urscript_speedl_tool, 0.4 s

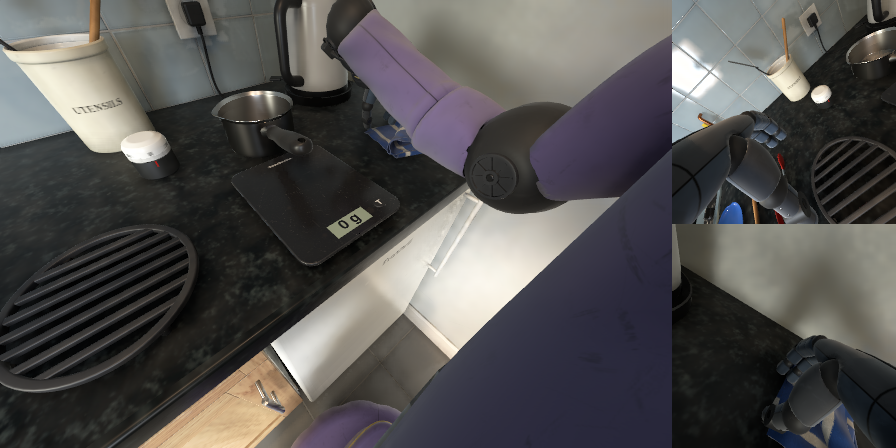R 94 232 512, -3 99 13, 87 -4 49, 42, tips 17 12 106, 26 69 106, 7 69 106. L -280 65 93, 0 100 0, 64 0 -77, 83, tips 17 11 104, 26 -92 107, 7 -92 107. Head -40 48. Camera 248, 0 74 67, 100 0 0

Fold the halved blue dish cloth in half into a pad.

speedl(in_tool([0.001, 0.011, 0.002, 0.02, 0.01, 0.00]), a=5) # right
rq_move(74) # right
set_thumb([-0.002, -0.012, -0.003]) # right
set_index([0.000, 0.006, 0.000]) # right
set_middle([0.000, 0.008, -0.003]) # right
speedl(in_tool([0.000, 0.000, 0.000, 0.00, 0.00, 0.00]), a=5) # left
rq_move(0) # left
set_thumb([0.000, 0.000, 0.000]) # left
set_index([0.000, 0.000, 0.000]) # left
set_middle([0.000, 0.000, 0.000]) # left
set_head([0.00, 0.00])
